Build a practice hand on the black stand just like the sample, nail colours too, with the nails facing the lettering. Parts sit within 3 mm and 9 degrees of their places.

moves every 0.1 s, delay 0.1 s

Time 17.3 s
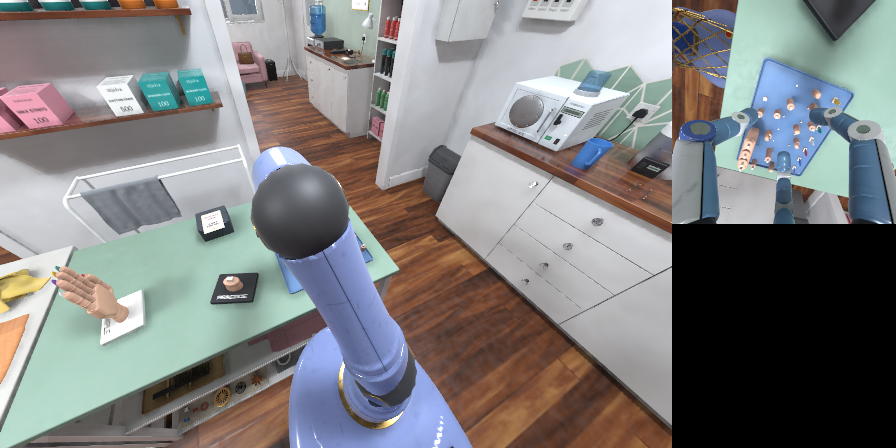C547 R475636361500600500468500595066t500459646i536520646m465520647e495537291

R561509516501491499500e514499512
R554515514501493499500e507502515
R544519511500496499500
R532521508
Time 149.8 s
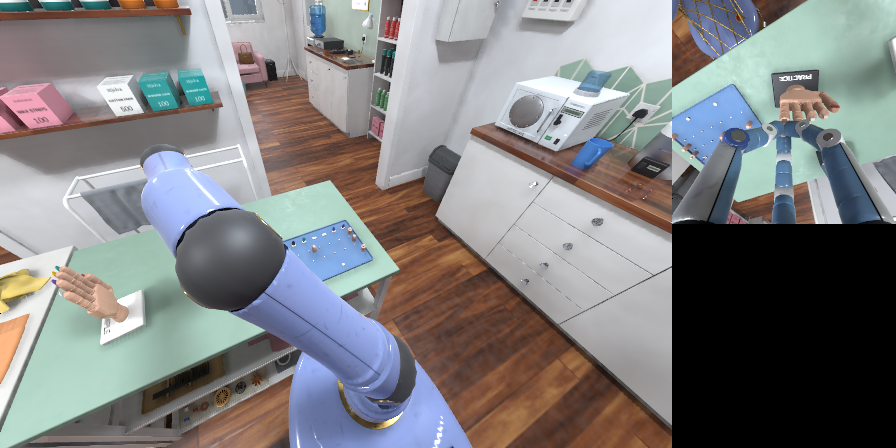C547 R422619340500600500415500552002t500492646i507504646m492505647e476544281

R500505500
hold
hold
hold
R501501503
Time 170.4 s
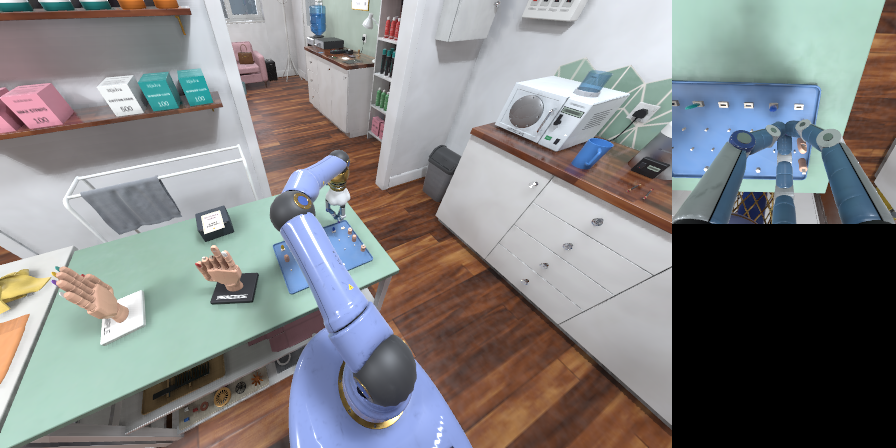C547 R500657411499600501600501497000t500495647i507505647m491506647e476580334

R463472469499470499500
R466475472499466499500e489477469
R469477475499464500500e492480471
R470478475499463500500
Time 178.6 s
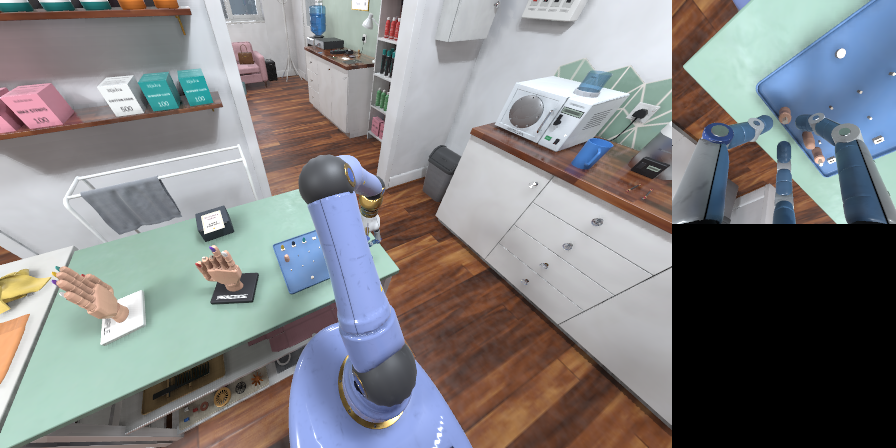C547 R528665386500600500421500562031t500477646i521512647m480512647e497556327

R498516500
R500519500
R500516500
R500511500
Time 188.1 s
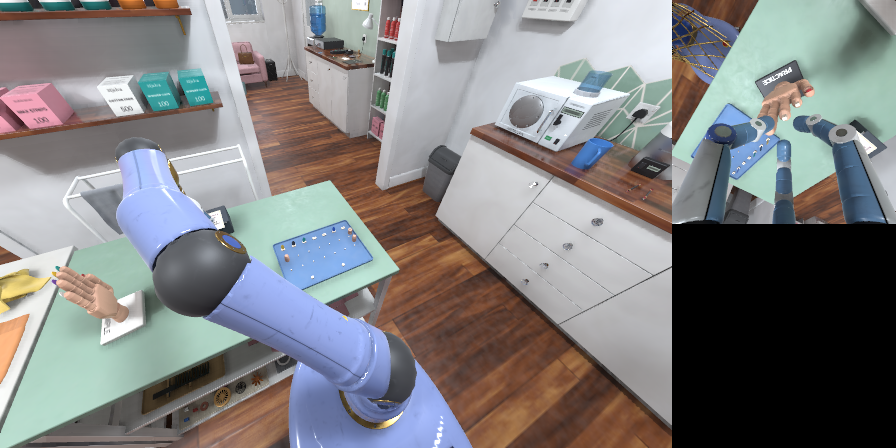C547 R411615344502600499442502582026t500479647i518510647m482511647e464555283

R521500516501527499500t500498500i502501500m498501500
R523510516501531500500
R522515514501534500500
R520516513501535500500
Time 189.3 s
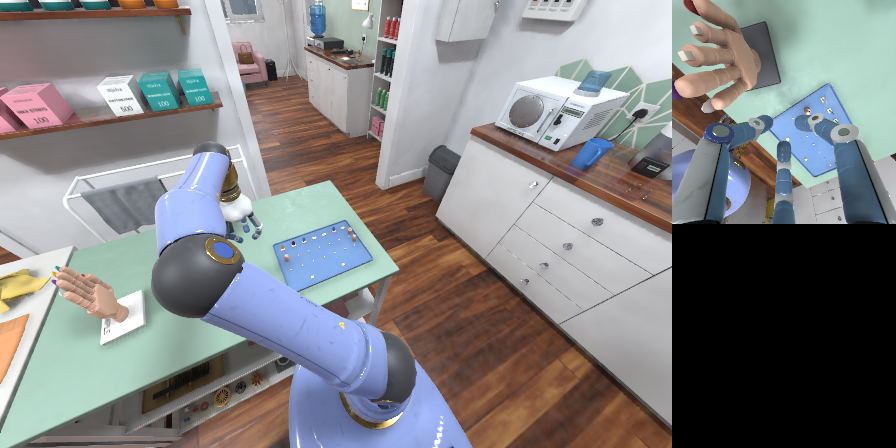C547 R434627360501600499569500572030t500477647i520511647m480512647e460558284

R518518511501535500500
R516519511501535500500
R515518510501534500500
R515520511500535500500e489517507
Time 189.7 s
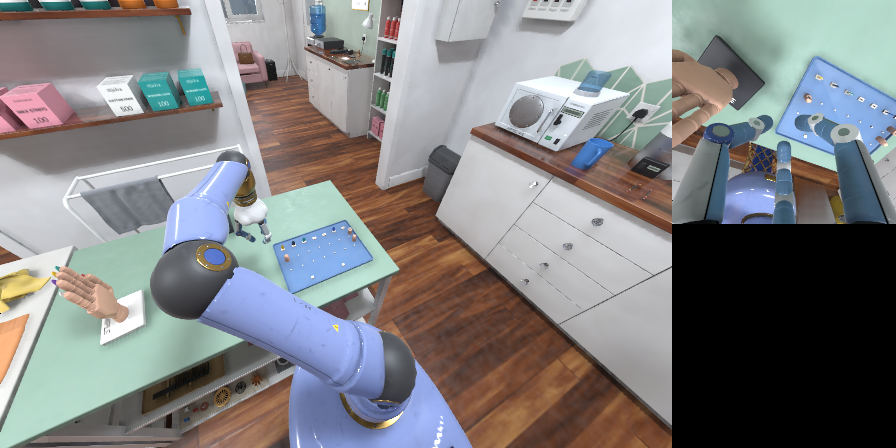C547 R441635365500600500596500529030t500477647i520511647m480512647e457563285

R514520511500535500500
R514522511501535500500
R514525511501534500500
R514531510500533500500
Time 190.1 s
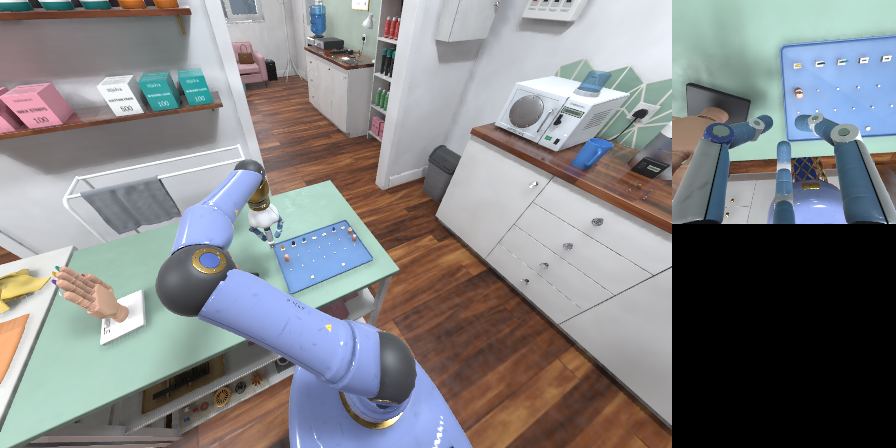C547 R447643369500600500598500479030t500477647i520511647m480512647e453569289

R513536510500529500500e489524511
R510536507501520500500
R508531504501511500500
R504523502
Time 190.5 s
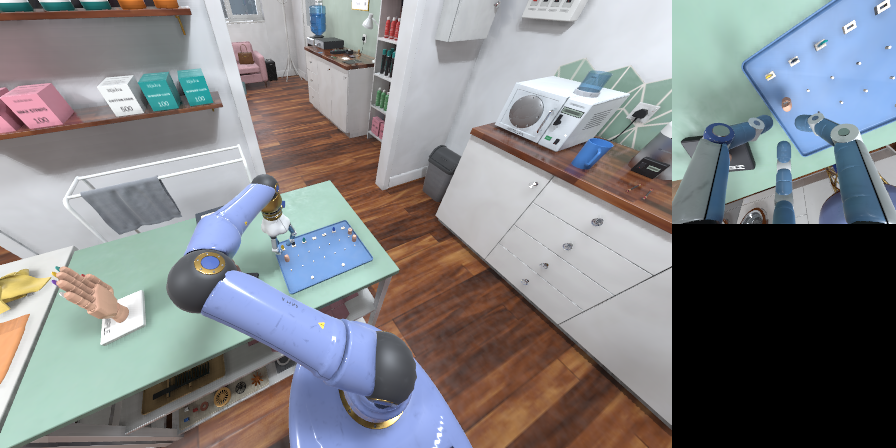C547 R452658373500600500581500442030t500477647i520511647m480512647e449579293

R502515501
R500507500
R500502500
hold
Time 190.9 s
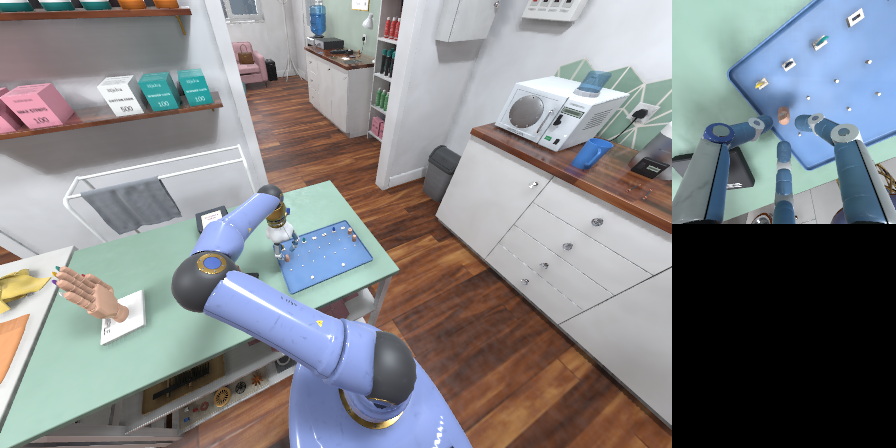C547 R453665374500600500579500439030t500477647i520511647m480512647e448582295

hold
R500503499
R500507499
R500512500
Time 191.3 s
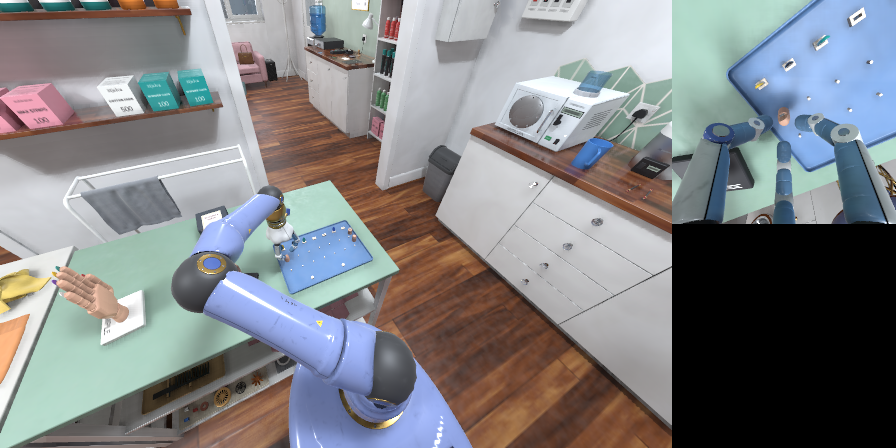C547 R453666374500600500579500439030t500477647i520511647m480512647e448582295

R500516501
R500518500
R500516500e497510501
R501512499e497509500
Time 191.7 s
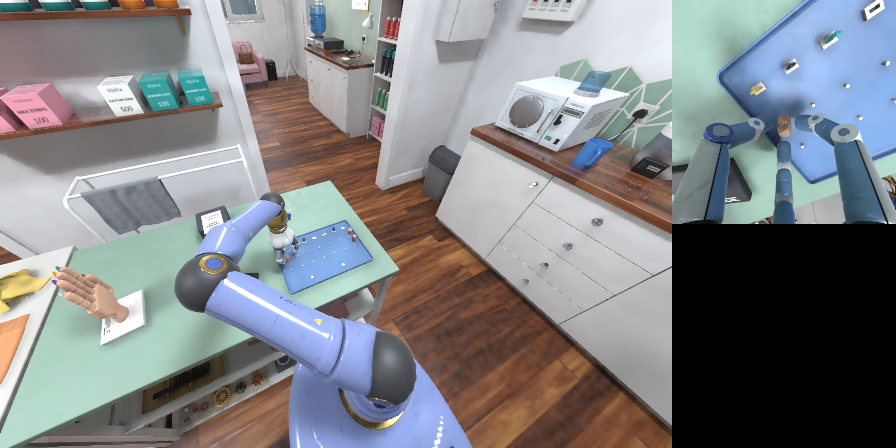C547 R453672374500600500579500439030t500477647i520511647m480512647e447584296

R501508499
hold
hold
R500500500
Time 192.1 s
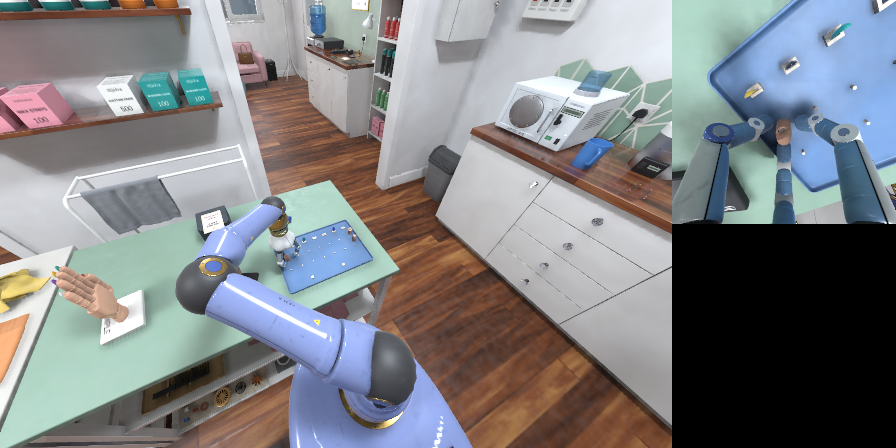C547 R453675373500600500579500439030t500477647i520511647m480512647e446587296

Rt500506500i495497500m505497500
hold
Rt500506500i495497500m505497500
Rt500506500i495497500m505497500
Rt500506500i495497500m505497500
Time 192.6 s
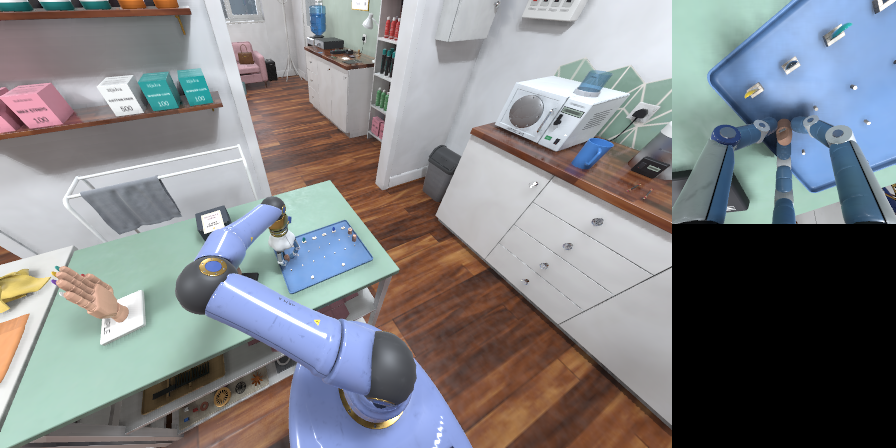C547 R453675373500600500579500439019t500483647i515509647m485509647e446587296

Rt500500499i499499499m505497499
R501497500t500504498i495497497
R501492500t500508496i491495495m507496496
R500485500t500511495i487493493m511494493
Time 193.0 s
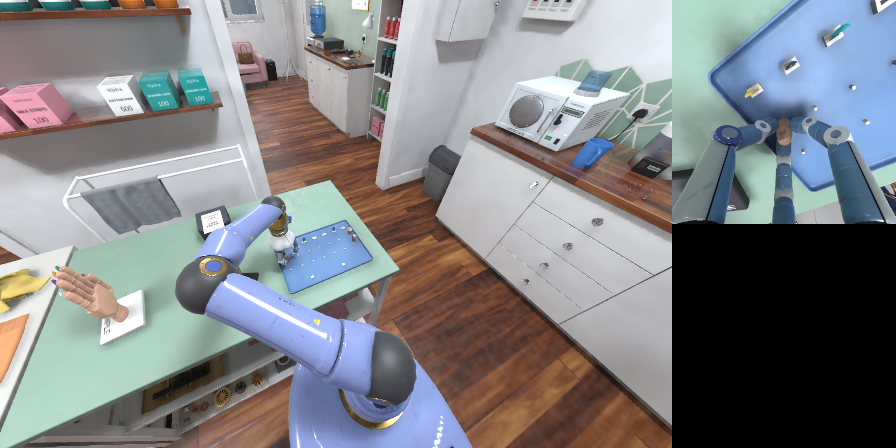C547 R454674373500600500579500439015t500485647i514508647m487507647e446586296

R500479500i487492493m512494493
R499478500
R500482500
R500490500
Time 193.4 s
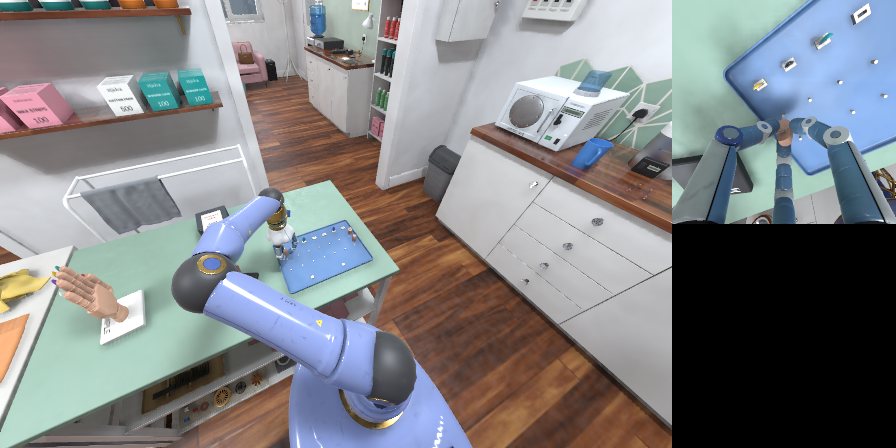C547 R453666373500600501579500439014t500486646i513508647m487507647e448581295

hold
hold
hold
R497495498
R494488495500499500500
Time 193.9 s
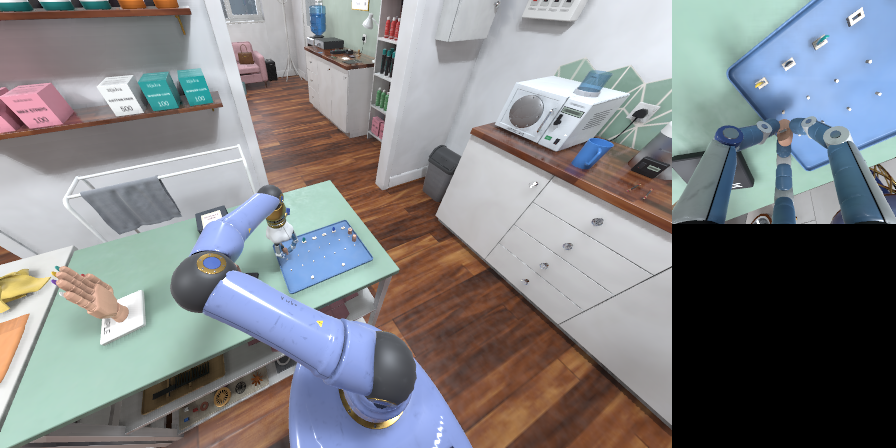C547 R453665373500600500579500439014t500486646i513508647m487507647e448581294

R490479491500494500500e501491488
R486472489500487500500e502487485
R483469488500478500500e505483485
R484470489500470500500e507481488
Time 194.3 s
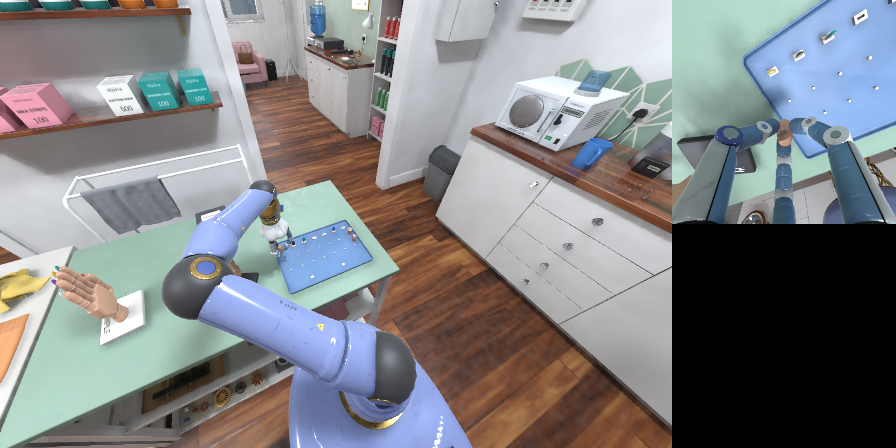C547 R448655370500600501587500450014t500486646i513508647m487507647e449575289

R486474490500466500500e509481490
R488476491500466500500e509482492
R489477492500466500500t500509496i489491493e510483493
R489477492500465500500e510483494
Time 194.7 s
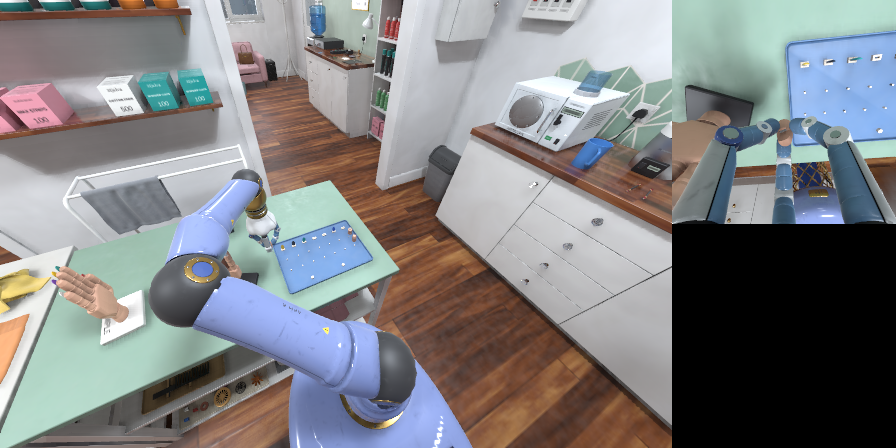C547 R443644365500600501600500496014t500486646i513508647m487507647e453568285

R489479492500465499500
R489479492500465499500
R488479492500466500500
R488478492500466500500
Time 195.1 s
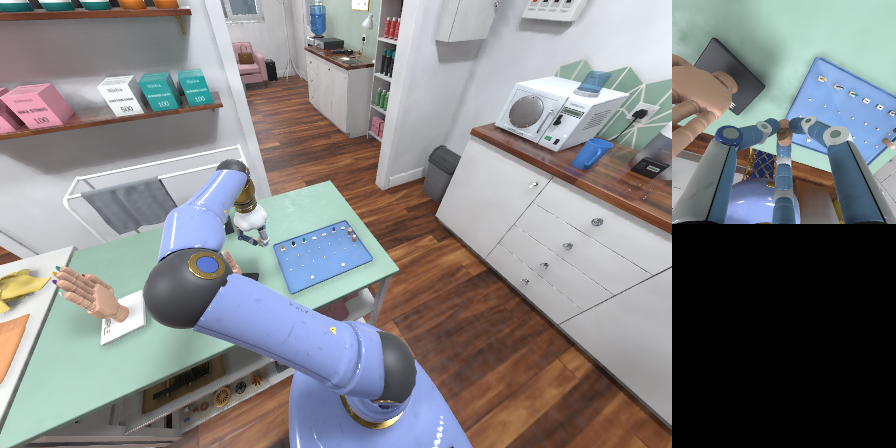C547 R438636362500600502589499545014t500485647i513507647m488507647e458561283

R489478492500466500500e510489498
R489478492500466499500
R488478492500465499500
R487479491500465500500
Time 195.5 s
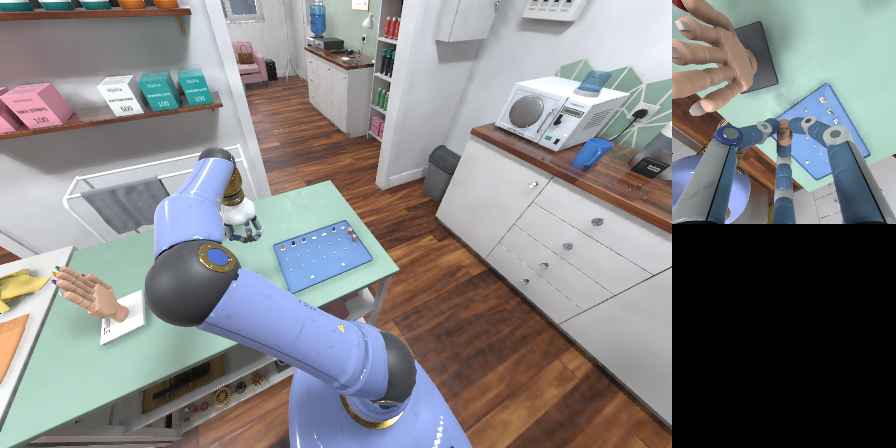C547 R434627359500600502562499578014t500485647i513507647m488507647e461557282

R487480491500466500500
R487480490500466500500
R486480490500465499500e506494501
R485481491500465499500i488493494e504496501
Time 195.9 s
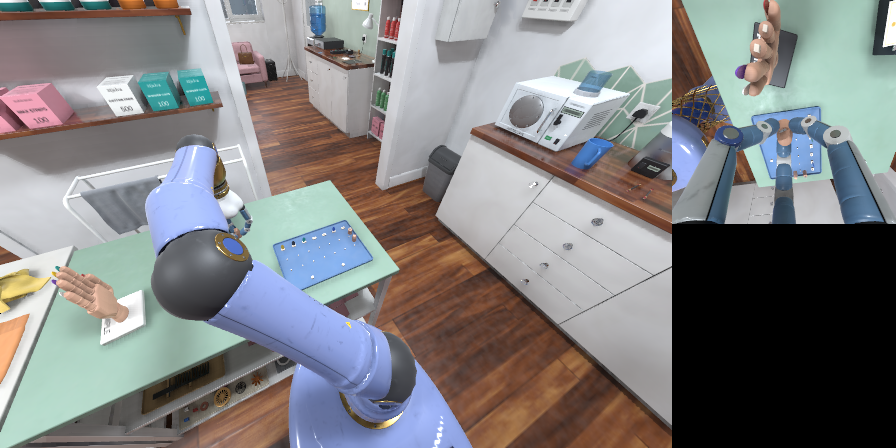C547 R429619355499600502516498599013t500485647i514507647m488507647e466552282

R484483490500466499500e504497502
R483485488500466500500e504497502
R478489484500467500500
R473496481500470500500
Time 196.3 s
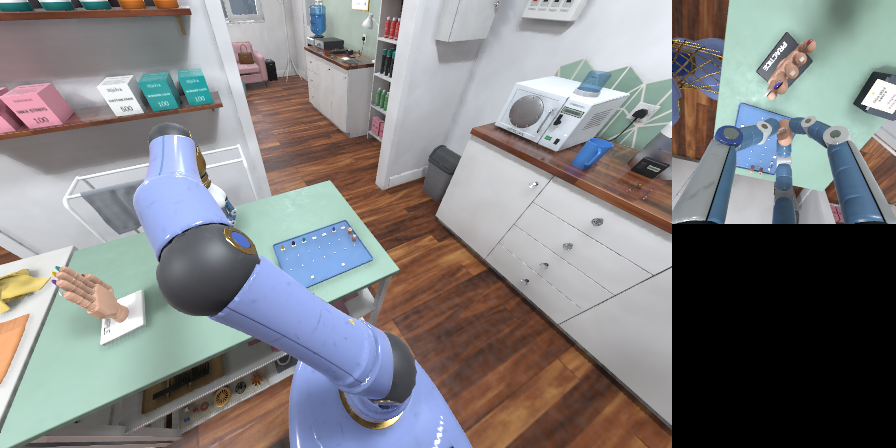C547 R422612351500600502467498594013t500485647i514507647m488507647e467551282

R474507483500479499500
R479516486500488500500
R488518492
R496516497
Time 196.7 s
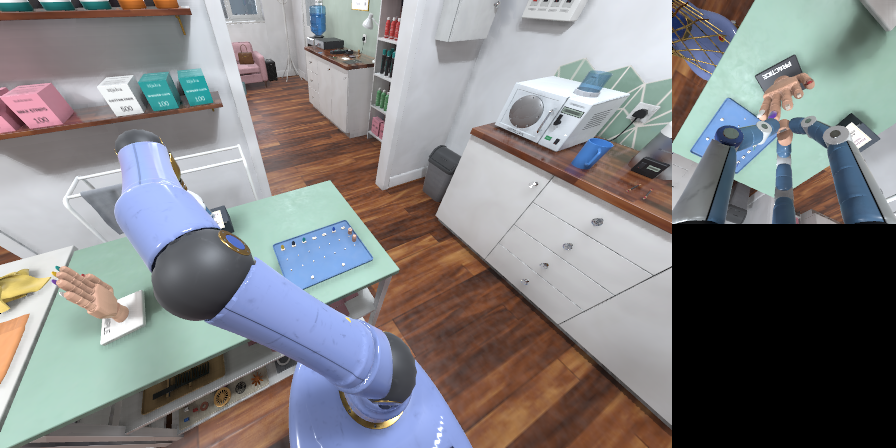C547 R412613344500600503438498579013t500485647i514507647m488507647e465553281

R500511500
R501507500
R501503500500500500500
hold
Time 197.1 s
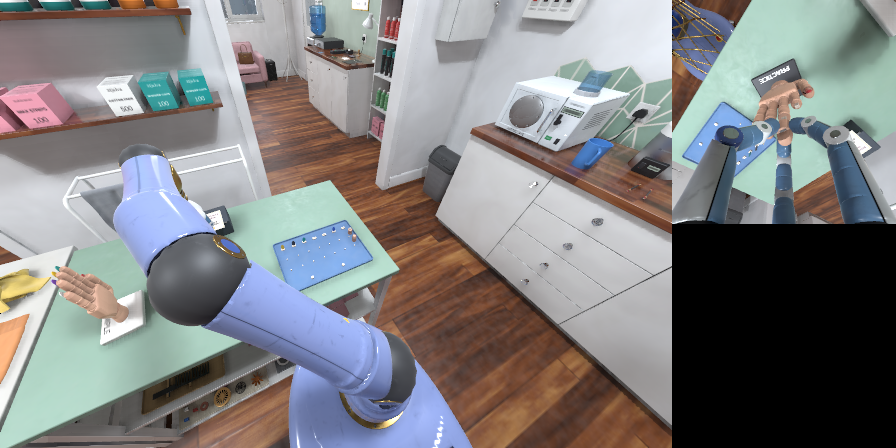C547 R411619343499600502438498578013t500485647i514507647m488507647e465553280

hold
R500501500499499500500
R499503500
R499504500
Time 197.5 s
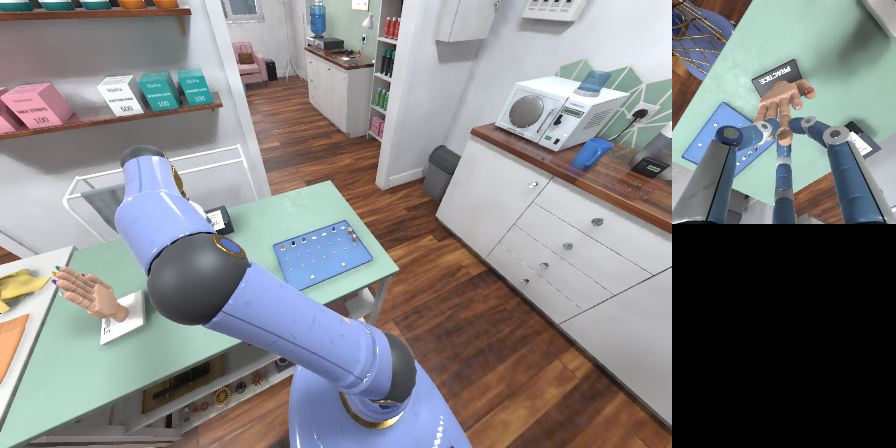C547 R411620343499600501437498578013t500485647i514507647m488507647e464554281

R500504499
R500504499
R500504500
R500505500
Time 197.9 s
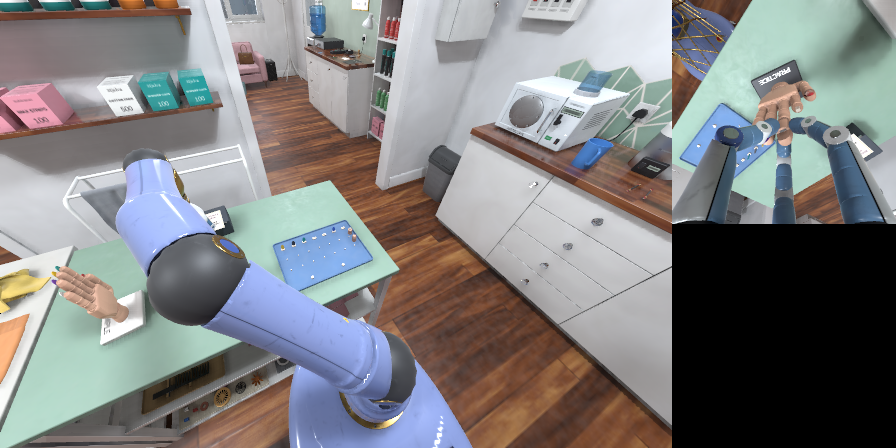C547 R411621343499600501437498578013t500485647i514507647m488507647e464554281

R501505500
hold
hold
hold
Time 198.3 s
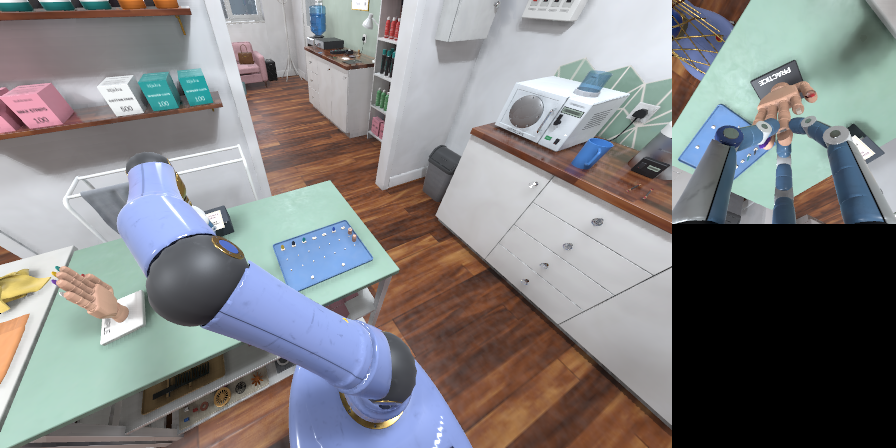C547 R411623343499600501437498578013t500485647i514507647m488507647e464554280

Rt500505498i494497497m506497497
Rt500501500i499500500m501500500
Rt500499500i501500500m499500500
Rt500498500i501500500m499501500
Rt500498499i502501499m498501499
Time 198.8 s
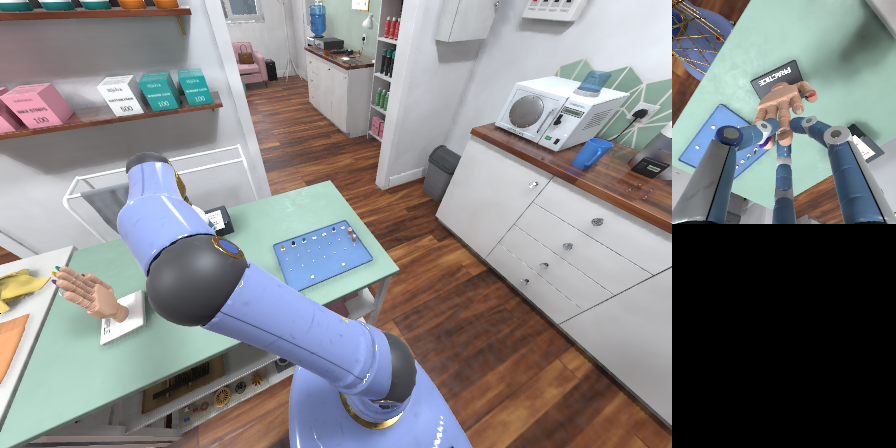C547 R411623343499600501437498578017t500484647i515508647m486508647e464554280

Rt500497500i502501500
Rt500496500i504502500m496502500
Ri503502500
hold
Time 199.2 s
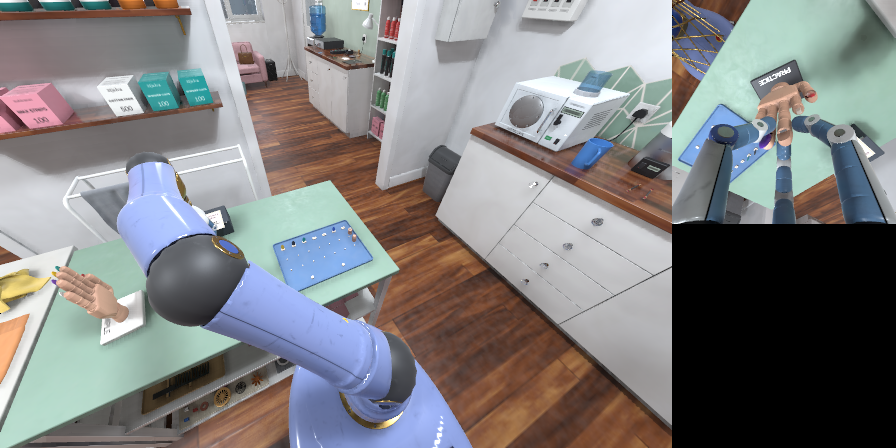C547 R411623343499600501437498578025t500480647i518510647m483510647e464554280

Ri500501500
R500497500
R500492500
R501484501
R503476502e503497502
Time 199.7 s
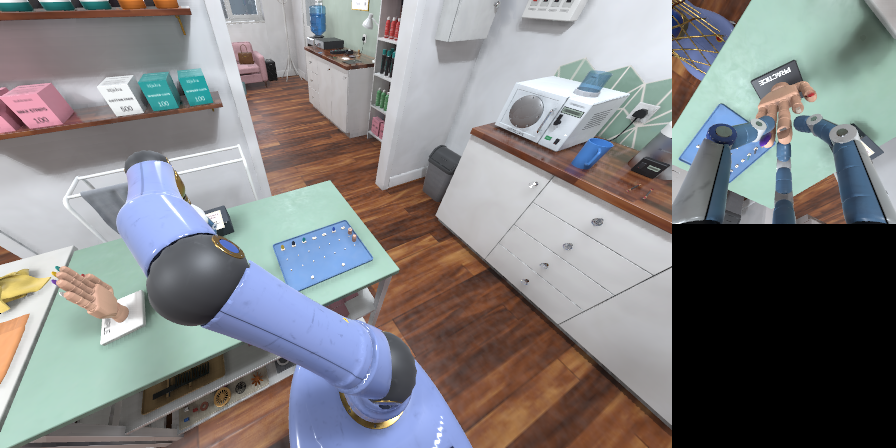C547 R411621343499600502437498578026t500479647i518511647m482510647e465554281

R511475507499499500500e506495503
R524482514499498500500e511491505
R537490522500496500500t500497500i502501500m498501500e516488507
R547495528500493500500e520486508
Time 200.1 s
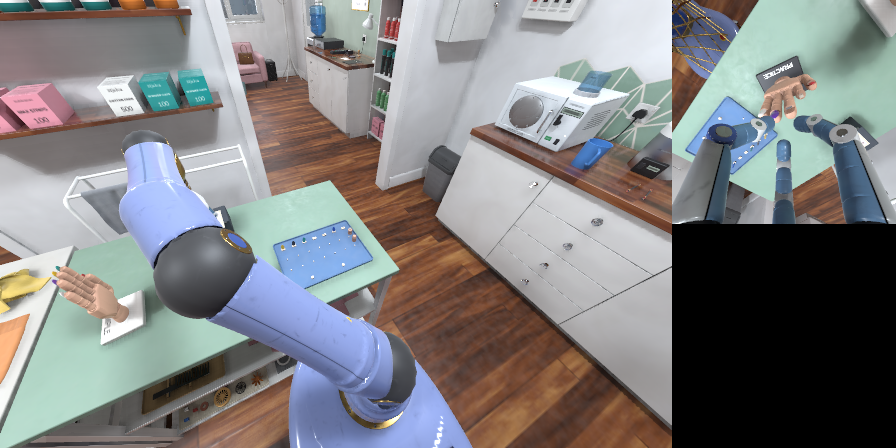C547 R416613346499600501436499577026t500479647i518511647m482510647e467552282

R552502531500488500500m498501500e520487512
R555509535500483499500e519489516
R556516537500480499500e516493519
R555520537500479499500e513496521
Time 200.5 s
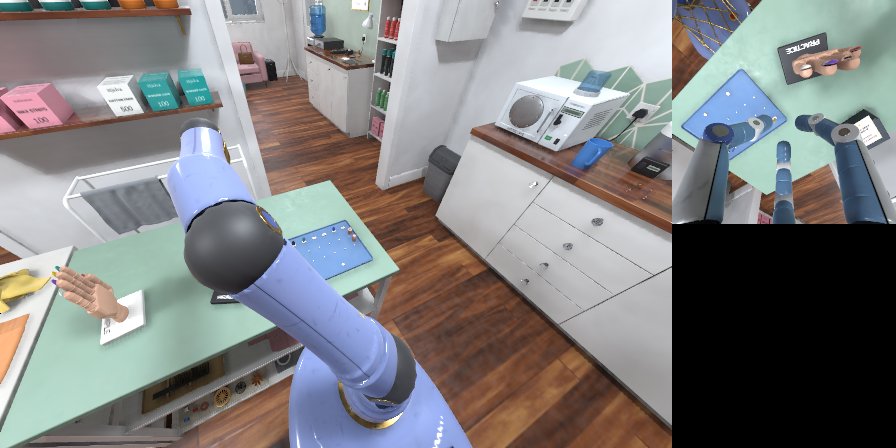C547 R439614361499600500422499562031t500476647i520512647m480511647e477545289

R553524535500479499500e512499522
R552526533501479499500e511502523
R551527531501479499500e510504524
R551529531501478499500e509505527
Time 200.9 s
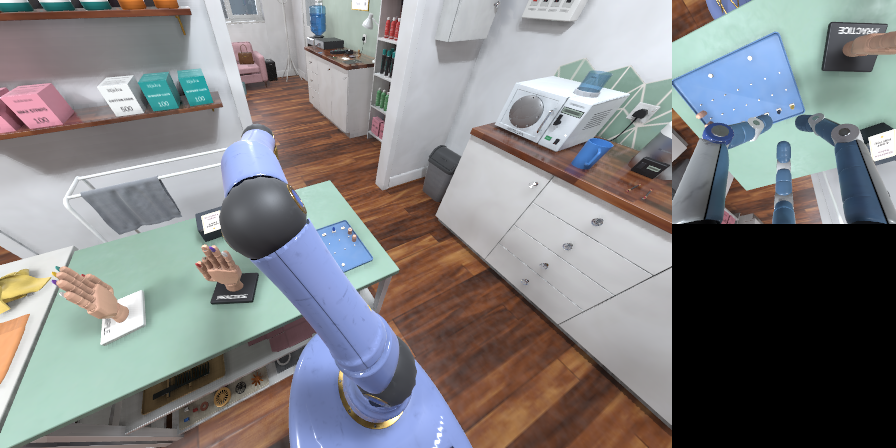C547 R458623374499600500408499539031t500476647i520512647m479512647e481545296

R550530531500478500500e509508530
R550533531500479500500
R551533531501479499500
R552532530501478499500
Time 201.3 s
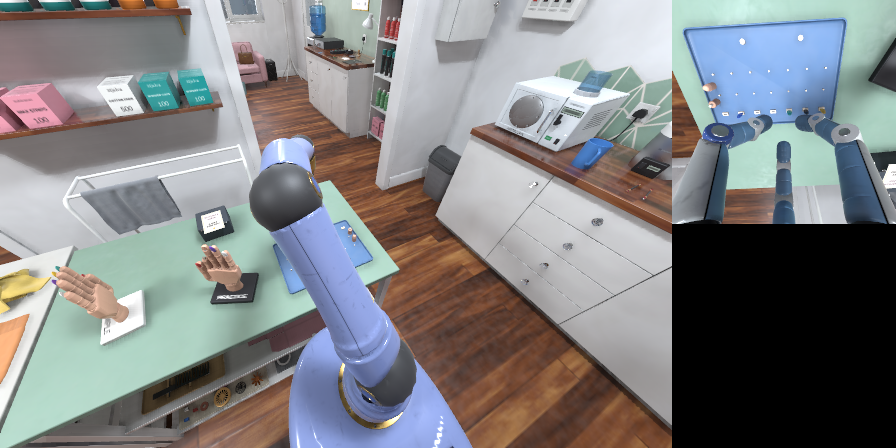C547 R482638388499600499400499506031t500476647i520512647m479512647e486550313

R551530530501479500500
R550529531501482500500e518520536
R545528528501486500500e516521533
R539527524501491500500
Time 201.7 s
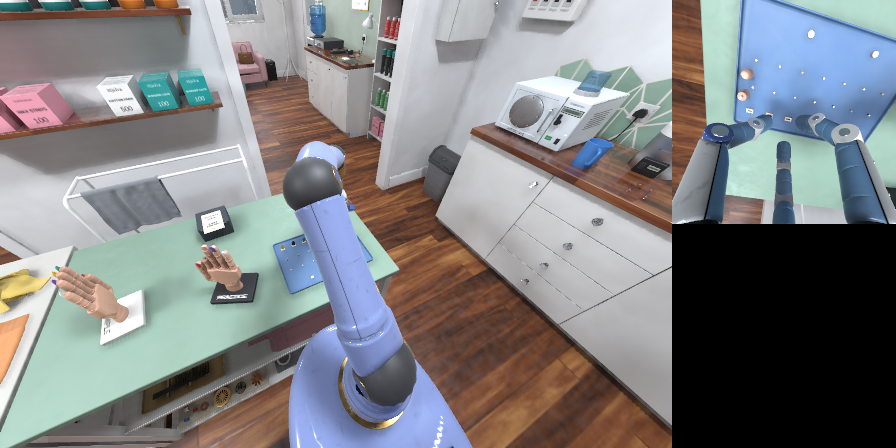C547 R501649399500600499402500480031t500476647i520512647m479512647e492556324

R530526519501495500500
R522525514
R512522508501499499500
R505517503
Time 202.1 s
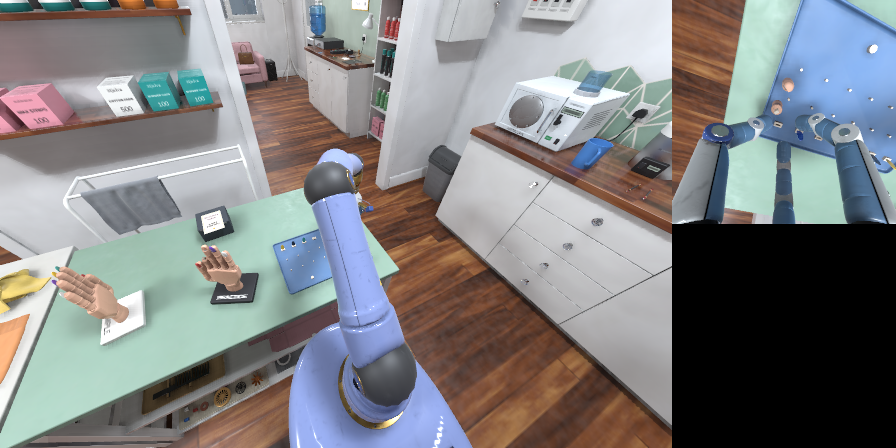C547 R515661408500600499404500471031t500476647i520512647m479512647e498566336

R500511500
hold
hold
hold
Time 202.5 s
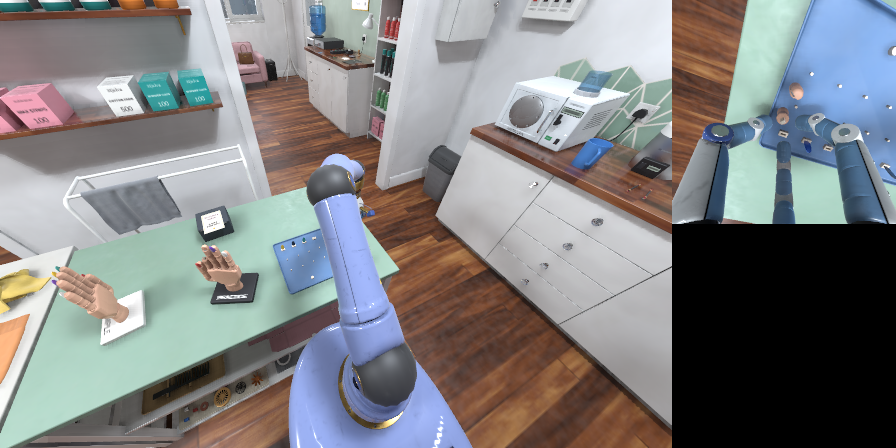C547 R515665408500600500404500471031t500476647i520512647m479512647e498567337

hold
R500504501
R500510502
R500516502
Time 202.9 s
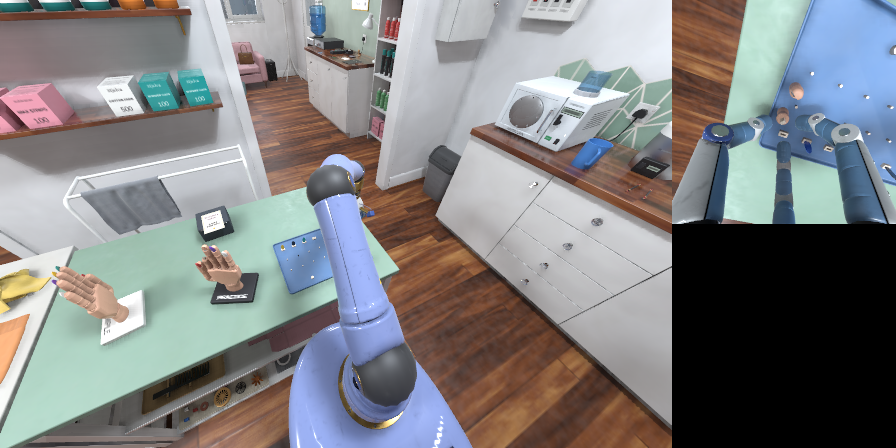C547 R515666408500600500404500471031t500476647i520512647m479512647e498567337

R500519501
R500517500
R500512500
R500506500
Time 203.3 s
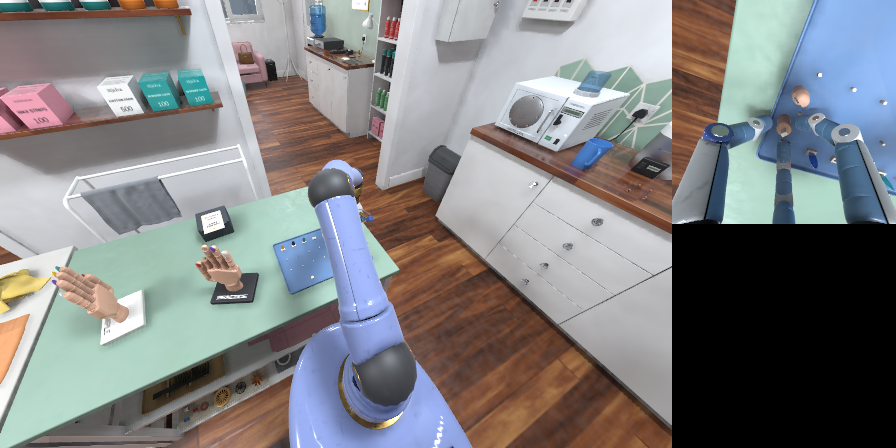C547 R515674409500600500404500471031t500476647i520512647m479512647e498571340

R500502500
hold
Rt500503500i497498500m503499500
Rt500506500i495497500m505497500
hold
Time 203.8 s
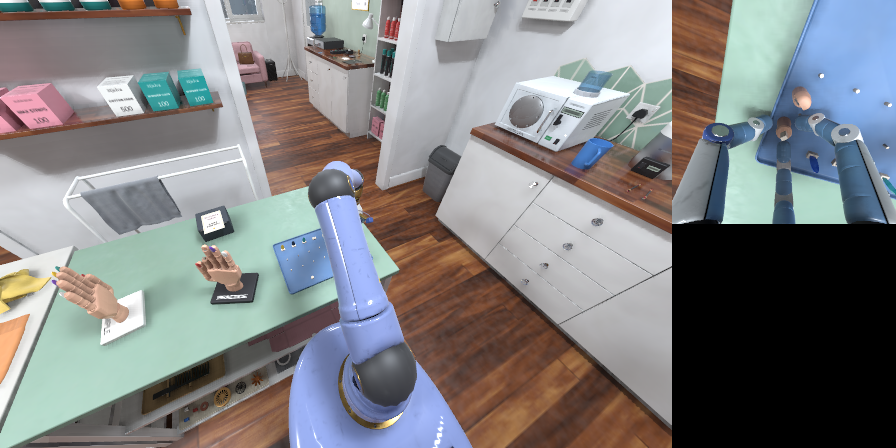C547 R515674409500600500404500471030t500477647i520512647m480511647e498571340

Rt500506500i495497500m505497500
Rt500506500i495497500m505497500
Rt500506500i495497500m505497500
R500499500t500500499i499499499m505497499
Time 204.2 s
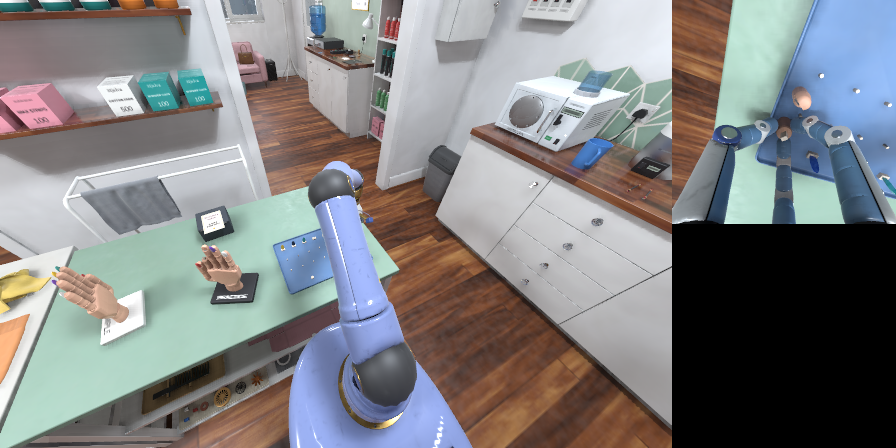C547 R515674409500600500404500471016t500484647i514508647m486508647e498571340

R500495500t500503498i496497498m504498498e498499499
R500489500t500507496i491495495m507496495e498497497
R500481500t500509497i490494495m508496496e500493495
R500478500e501491494
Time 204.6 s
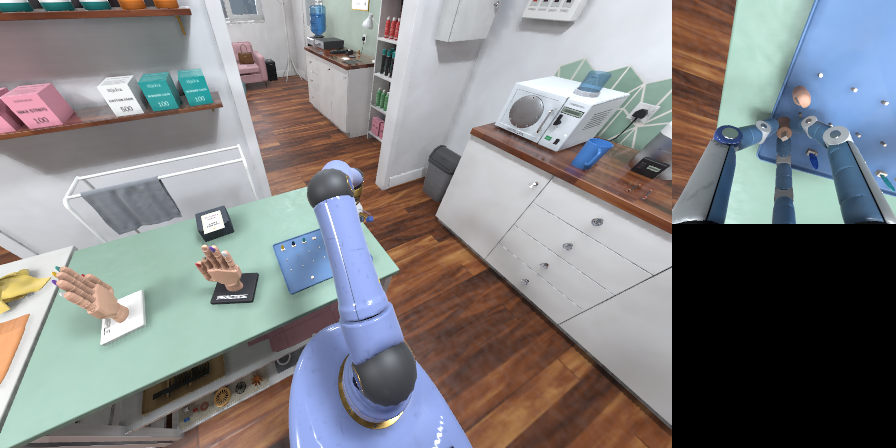C547 R515672409501600500404501471014t500485647i514508647m488507647e498570339

R501480500t500507497e501492495
R501487500m508495496e501495497
R501493500e501497499
R500497500e500499500
